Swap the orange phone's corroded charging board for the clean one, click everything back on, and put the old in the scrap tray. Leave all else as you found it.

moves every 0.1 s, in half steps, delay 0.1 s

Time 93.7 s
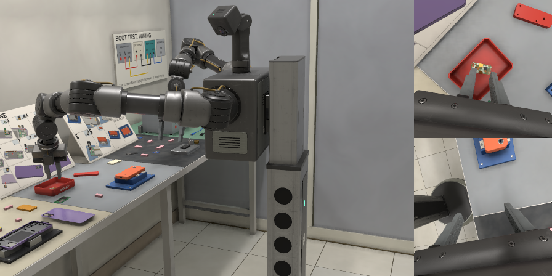C514 R458621726486594469409500542080e481537806 L358634670494594534599501513033e408556607

L566436453499518498500
L575448447499520498500
L571462450499518498500
L563472456499516498500
L549480466499512498500
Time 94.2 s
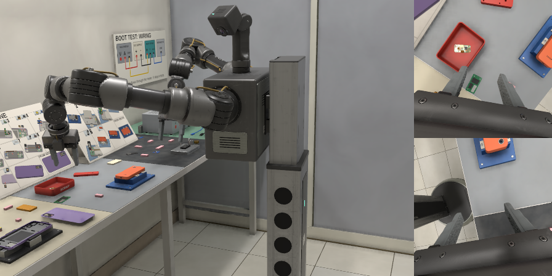C514 R458620726486594469409500541080e481537806 L376620657501594534600501496060e416545586

L533486477499508498500
L518496489
L507500496499502498500
hold
hold
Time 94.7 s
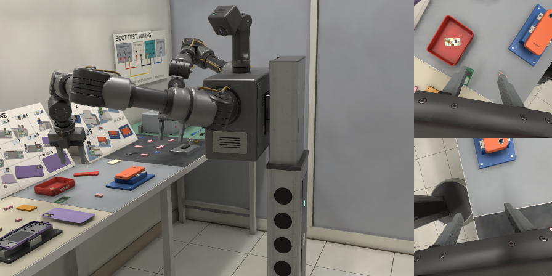C514 R458620726486594469409500542080e481537806 L381618654503594534600500492060e418544582

hold
hold
hold
hold
hold
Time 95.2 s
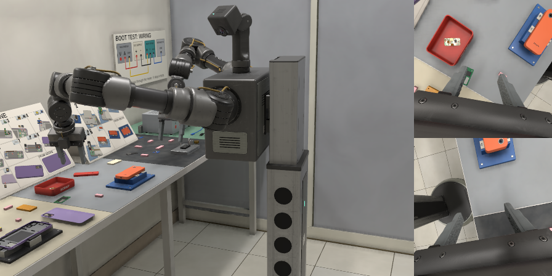C514 R458620726486594469409500542080e481537806 L381618654503594534600500492060e417544582

hold
hold
hold
hold
hold
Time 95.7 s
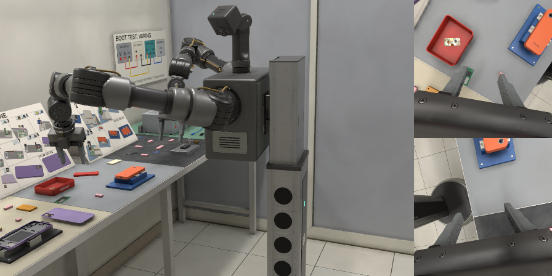C514 R458620726486594469409500542080e481537806 L381618654503594534600500492060e417544582

done
